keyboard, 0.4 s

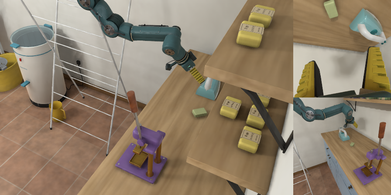R 266 838 1099, 62 77 17, -26 0 97, 92. Camera 1110, 2 67 74, 100 -2 0

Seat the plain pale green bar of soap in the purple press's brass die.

> f32
